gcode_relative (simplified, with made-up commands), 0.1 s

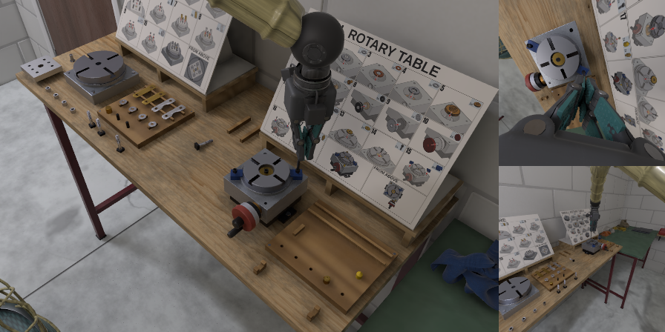R 746 -602 1042, 0 1 -100, 77 -64 0, 4. Base. Camera 181 -946 1650, 53 45 -71, 65 -76 0

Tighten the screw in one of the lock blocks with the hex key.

G91 G1 X-0.5 Y1.0 Z0.0 A-0.1 B0.2 C-4.0 S0.0
